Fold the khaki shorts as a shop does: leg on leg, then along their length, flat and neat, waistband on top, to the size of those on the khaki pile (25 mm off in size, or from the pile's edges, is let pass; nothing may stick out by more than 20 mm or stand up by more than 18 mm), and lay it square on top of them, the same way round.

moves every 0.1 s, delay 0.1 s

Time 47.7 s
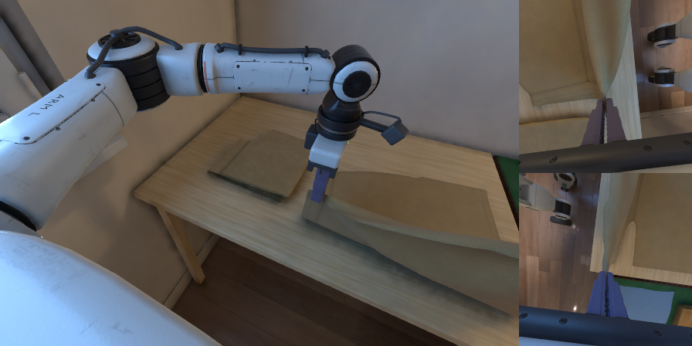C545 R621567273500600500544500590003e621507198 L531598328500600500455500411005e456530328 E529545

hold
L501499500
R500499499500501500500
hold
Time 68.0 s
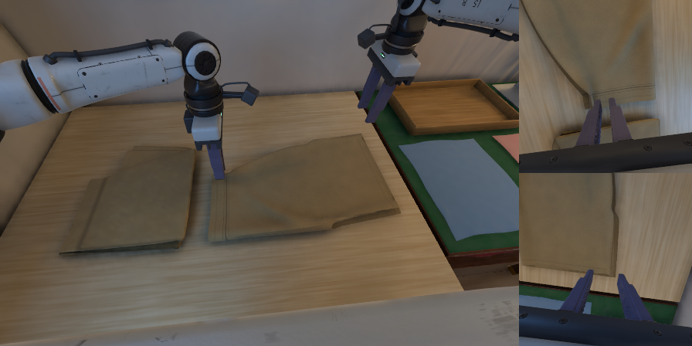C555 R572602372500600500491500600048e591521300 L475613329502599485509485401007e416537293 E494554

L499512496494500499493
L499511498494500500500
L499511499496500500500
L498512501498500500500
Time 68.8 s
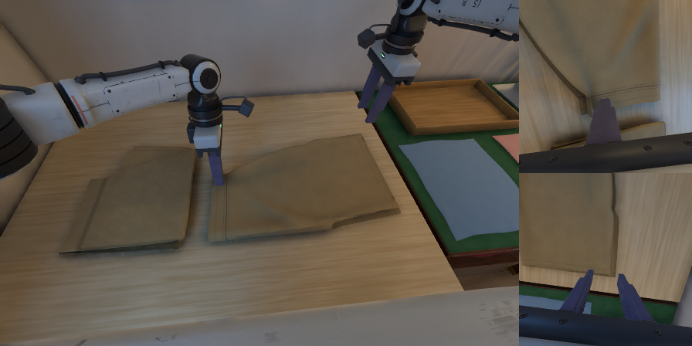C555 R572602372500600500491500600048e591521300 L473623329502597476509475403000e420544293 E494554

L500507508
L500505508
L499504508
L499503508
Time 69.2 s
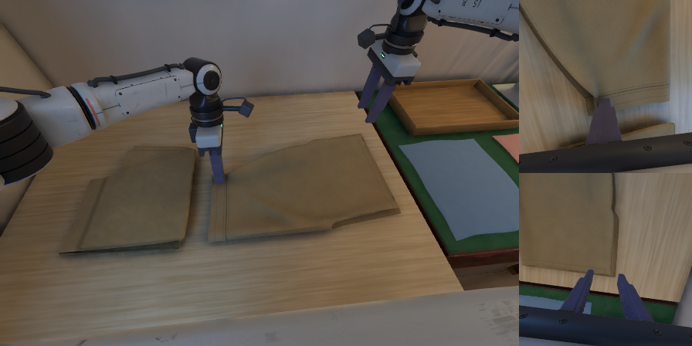C555 R572602372500600500491500600048e591521300 L473626333502597476509475403000e423545293 E494554

L499502508
L500502507
L500502506502500500500
L499502506504500500500e496495501
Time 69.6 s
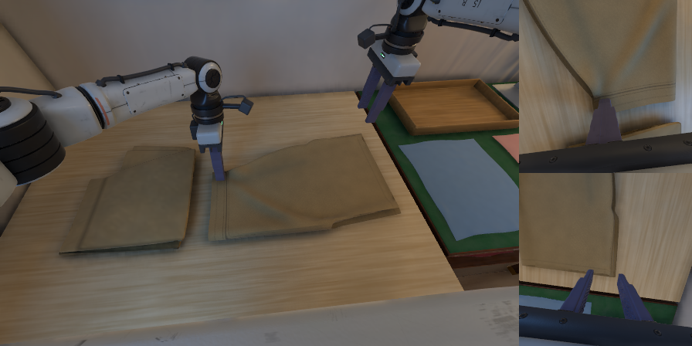C555 R572602372500600500491500600048e591521300 L473627336503597476509476403000e426546294 E494554

L499502507505500500500
L500502506506500501500
L500502505506500501500
hold
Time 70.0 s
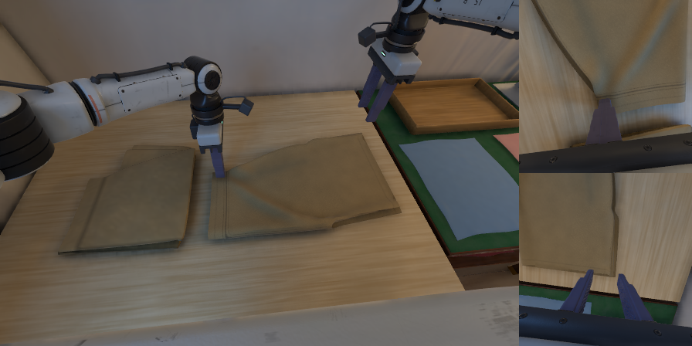C555 R572601372500600500491500600048e591520300 L473627339502599484509484402000e425544294 E494554

L499500501
R500500500
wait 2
L500501500
L500503499
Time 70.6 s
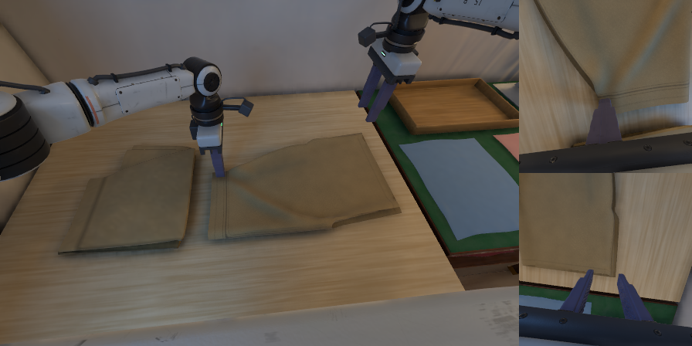C555 R572601372500600500491500600048e591520300 L473627339502599485509485401000e423544294 E494554

L500504499
hold
L500501500
hold
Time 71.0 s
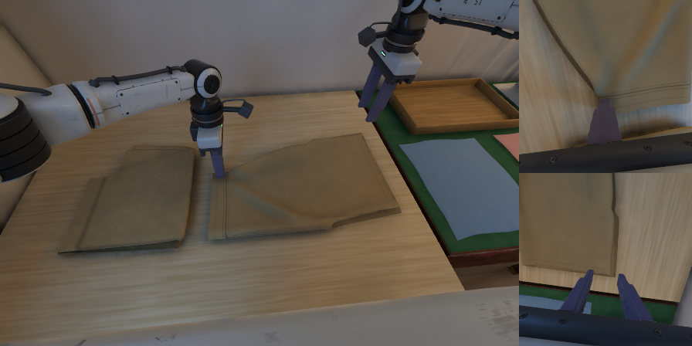C555 R572601372500600500491500600048e591520300 L473628339502599485509485401000e423544294 E494554

L500502500
hold
L500502499
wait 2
L500498500
L500495500
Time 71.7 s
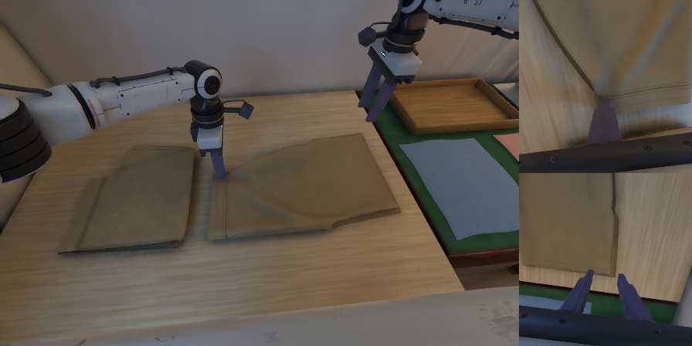C555 R572601372500600500491500600048e591520300 L473628339502599485509485401000e424544294 E494554

L500491500
L500486500501500500510
L501483500502500500508
L501482499502500500516
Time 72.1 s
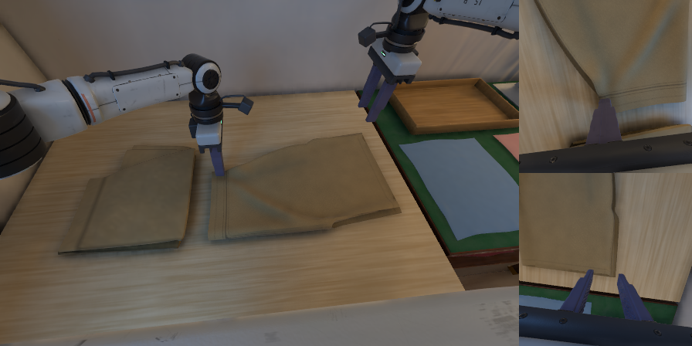C555 R572601372500600500491500600048e591520300 L473624339502599486509486401000e422542294 E494554

L503480498503500501500
L505479496504500501526
L507477494505500501500
L508477492504500500517e493485499
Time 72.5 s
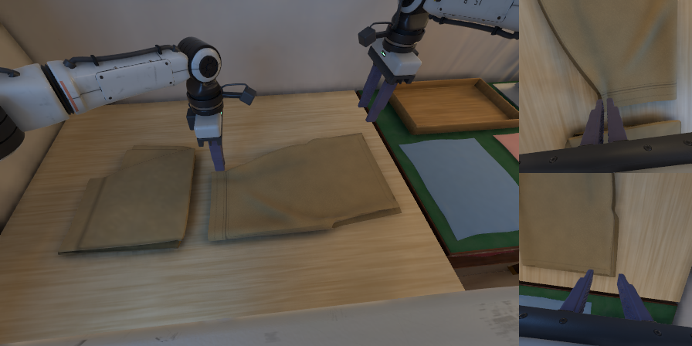C555 R572601372500600500491500600048e591520300 L474616338501600491509491401018e419538293 E494554

L511476490504500500500e496483500
L512477489504500501505
L509481491503500501500
L506485494502499500500
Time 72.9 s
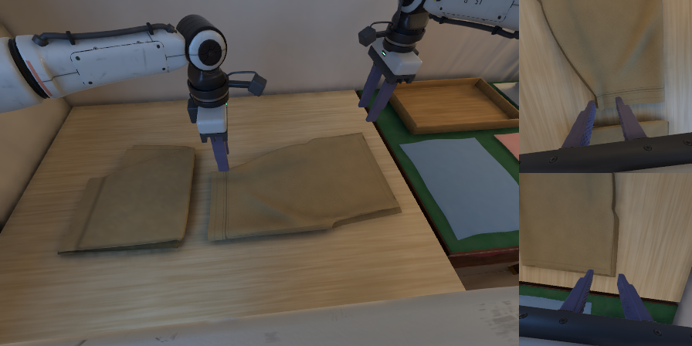C555 R572601372500600500491500600048e591520300 L479605334500600498509498400040e417530293 E494554

L503493496
hold
hold
hold
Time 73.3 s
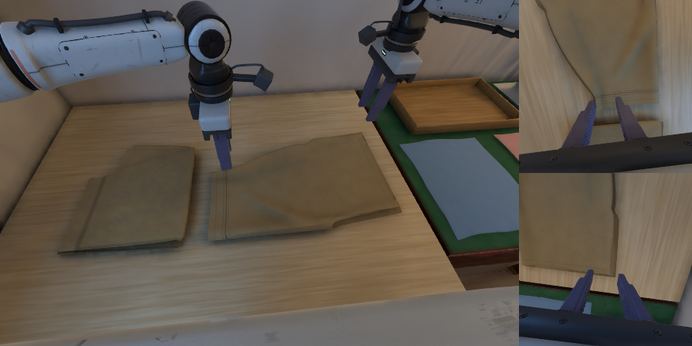C555 R572601372500600500491500600048e591520300 L480601332500600500510500400040e416528293 E494554

L500500500 B500500499
B500500489
B500500474
L502500500500501500500 B500500463
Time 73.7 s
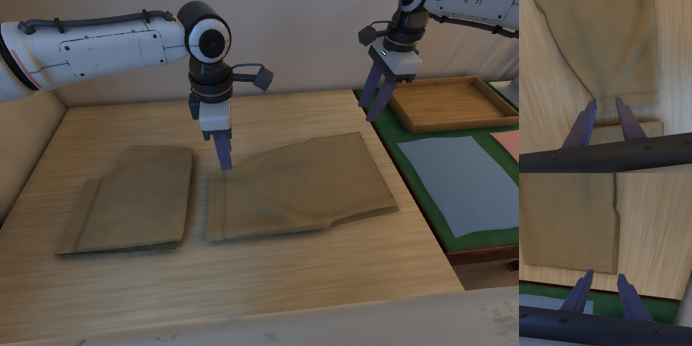C555 R572601372501600500491500600048e591520301 L480601332500600500510500400040e416528292 E494554

R502500499 B500500463
B500500476
R499500500
R497500501 L498500500
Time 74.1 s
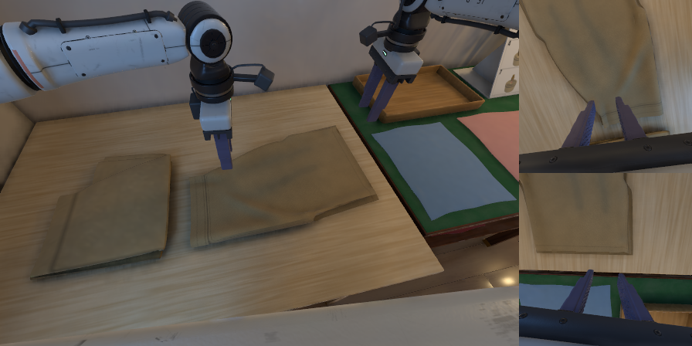C555 R572601371500600500491500600048e591520300 L481601332500600500509500400040e416528293 E494554

hold
hold
R501500500
hold
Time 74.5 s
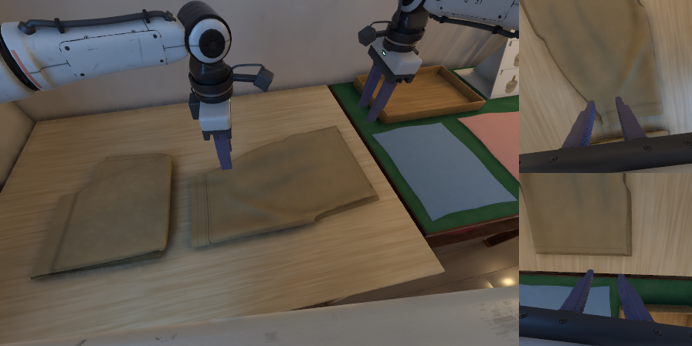C555 R572601372500600500491500600048e591520300 L480601332500600500509500400040e416528293 E494554

hold
R498500500500501500500 L502500499500498500500
R495500499500503500500 L504500497500496500500
R491500499500505500500 L506500495500494500500
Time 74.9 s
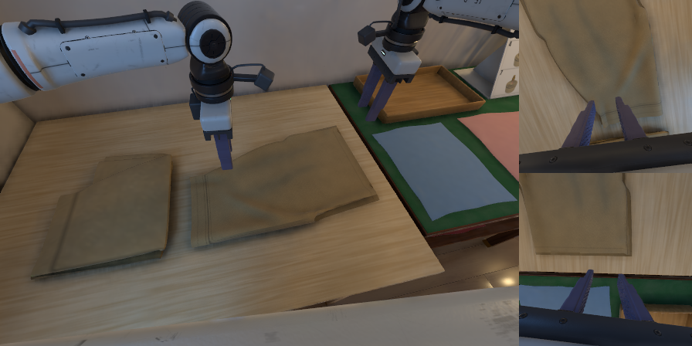C555 R572601372500600500492500600048e591520300 L481601332500600500511500401040e416528293 E494554

R488500499500507500500 L508500494500492500503
R484500499500509500500 L510500493500490500500
R482501498500510500500 L512501492500488500500
R481501498500511500500 L513501491500486500500
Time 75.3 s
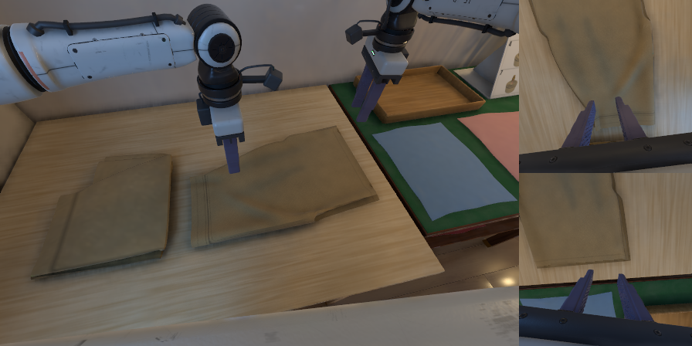C555 R566601371500600500504500600048e589519301 L485601329500600500524500403043e418528294 E494554

R480501498500512500500 L514500490500485500500
R479502497500513500500 L515500490500484500500
R479503497500513500500 L516501490499484500500
R479503498500513501500 L515501491499484500500
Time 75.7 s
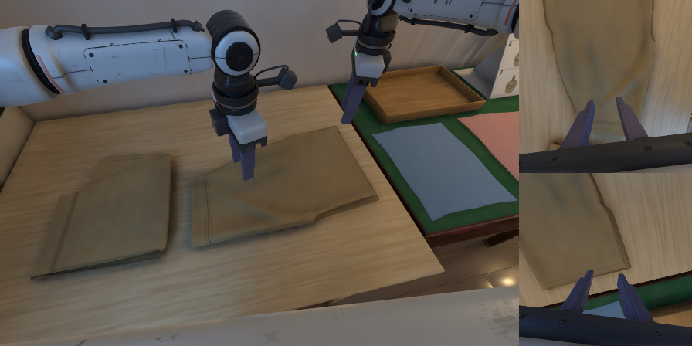C555 R557602370501600500523500597048e586519302 L491601324500600500546501411043e422529295 E494554

R480503498500513501500 L515501491500484499503e510496502
R480503497500513500500 L515501491500484499500e510498502
R481503497500513500500 L515501492500484500504e512499502
R481503498500513500500 L515502493500484500500
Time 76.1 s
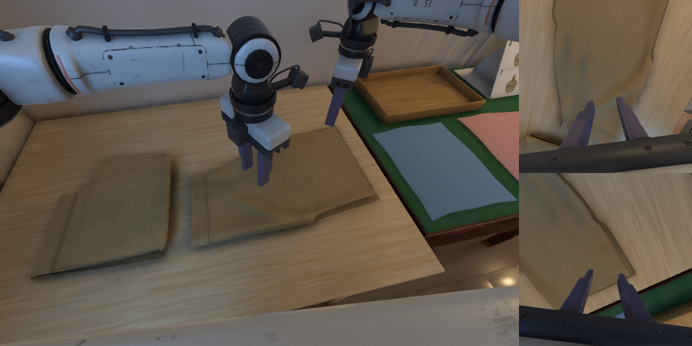C555 R548603369500600500542500591048e581519303 L498602320500600500567500426043e426528295 E494554

R482503498500513500500 L515502493500484500500
R481503498500513500500 L515502493500484500500
R482504497500514500500 L515502493500485500500
R483505497500514500500 L515503493500485500500
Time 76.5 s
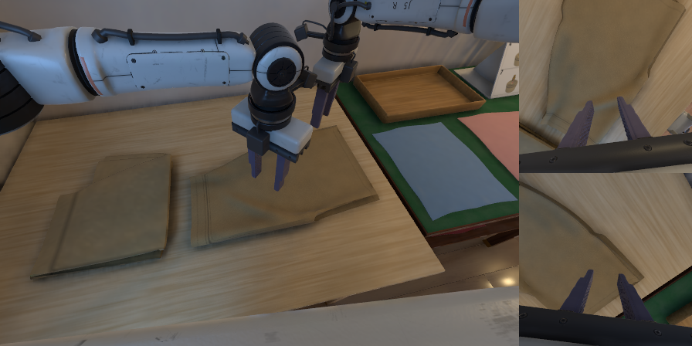C555 R539604368500600500560500580048e576519305 L504602317500600500583500444047e432528296 E494554

R483506498500513500500 L515505494500485500500
R483507498500513500500e488499501 L515507494500486500500
R484507498500514500500 L514507494500486499500
R485507498500514500500 L515508494500485499500
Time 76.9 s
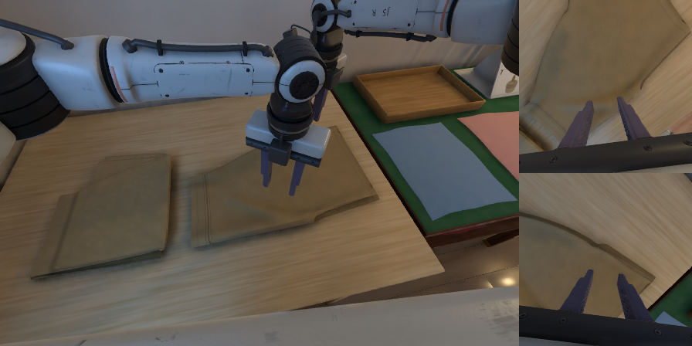C555 R532607367501600500575500566048e571519306 L511605314500600500593500464047e438530296 E494554

R485509498500513500500 L515510495500485500500
R485510498501513500500 L515511495500486500500
R485510498501513500500 L515511495500486500500
R486510497500513500500 L514512496500486500500
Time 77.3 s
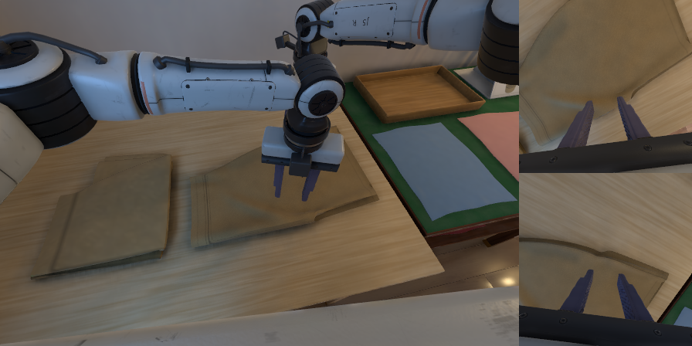C555 R525611366501600500587500549048e566521307 L518609312500600500599500486047e444532296 E494554

R487511498500513501500 L514513496500486500500
R488511498500512500500 L514512496500487500500
R489509498500511500500 L512511497501488499500
R490508498500509500500 L510510498501490499500e508504498
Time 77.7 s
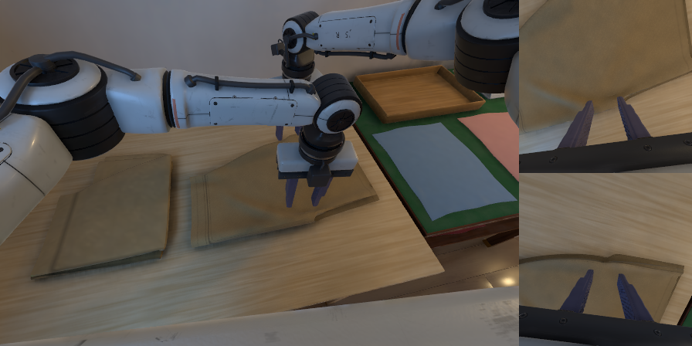C555 R519616365500600500595500531048e561524307 L524615310500600499600500507047e451536295 E494554

R492507499500508500500 L509508498500492500500e509501498
R495505500501506500500 L507506499500494500500
R497504499500503500500 L504504499500496500500
R498501500500501500500
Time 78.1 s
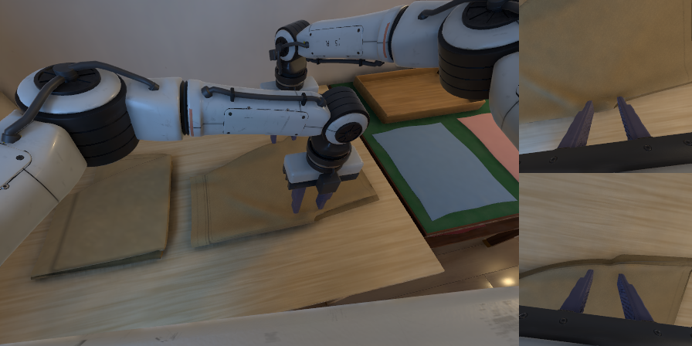C555 R517619365500600500598500521048e558526307 L527618310500600500598500519047e455537295 E494554

L500501500
hold
hold
R500502500 L500502500
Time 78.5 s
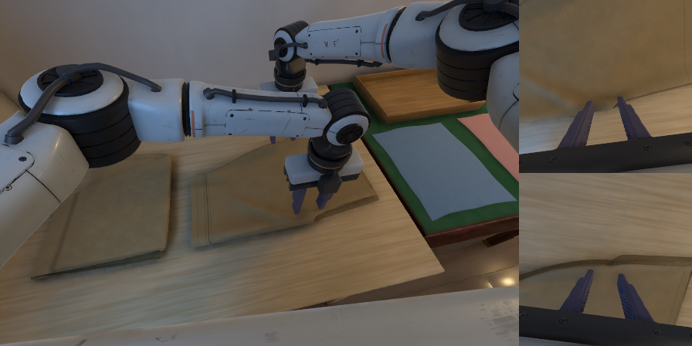C555 R516619365500600500598500520048e558526307 L527619310500600500598500519047e455538295 E494554

R500504500 L500504500
R500506500e503506499 L500507501
R500508500e502509500 L500508502
R500508500 L500508501
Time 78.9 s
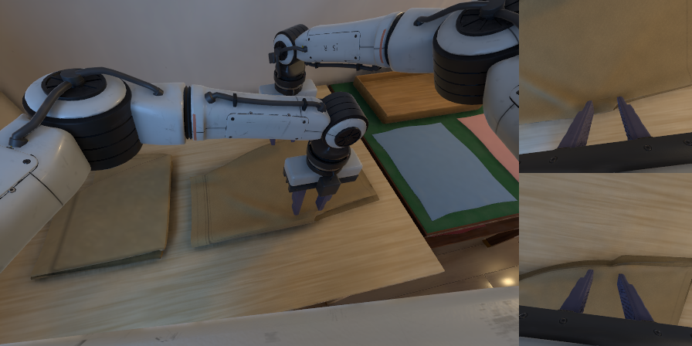C555 R516621365500600500598500520048e558527308 L527621310500600500598500520047e455539295 E494554

R500508500500501501500 L500508501
R500508501 L500509501
R500508501 L500508501
R499507500 L500507501
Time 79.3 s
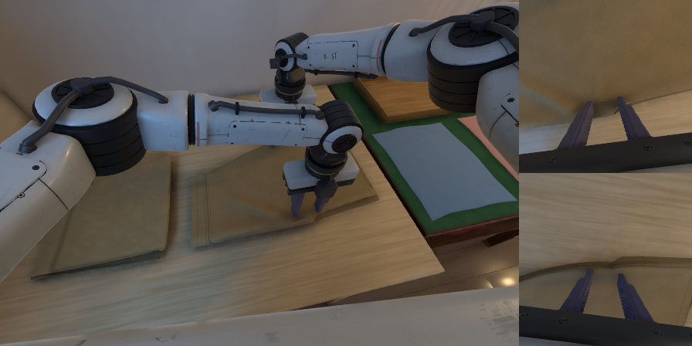C555 R516624365499600500598501519048e558531308 L527625310500600500598500519047e456541294 E494554

R500505500 L500505501
R500503500
R500501500 L500501500500499500500
hold
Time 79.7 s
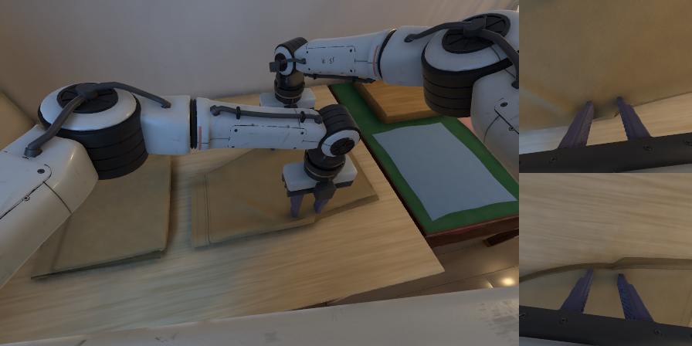C555 R516626365499600500598501519048e557532308 L527626311500600500598500520047e456542294 E494554

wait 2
R500501500 L500501500
R500502500 L500502500
R500503500 L500503500
hold
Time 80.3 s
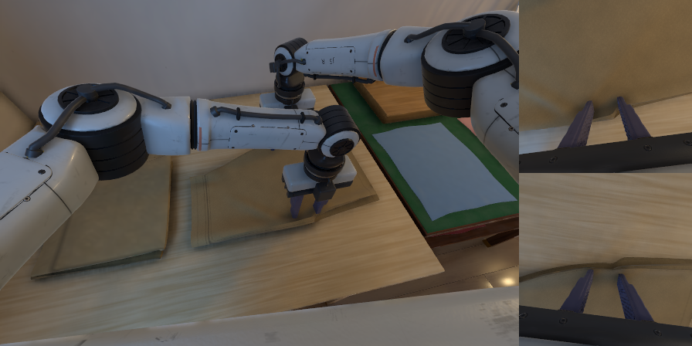C555 R516627365499600500598501519048e557532308 L527627311500600500598500520047e456543294 E494554

R500502500 L500502500
R500502500 L500502500
R500502500 L500502500
R500502500
